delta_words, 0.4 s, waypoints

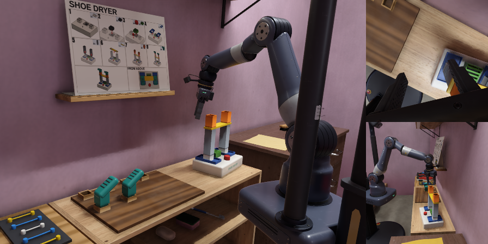R 74 227 1270, -20 98 0, -1 0 100, 67. Base. Camera 1227, 1 20 98, 100 -5 0

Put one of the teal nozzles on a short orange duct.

R left 95 down 65 near 120 tipaway 1 ccw 28 tipright 6 B500500500
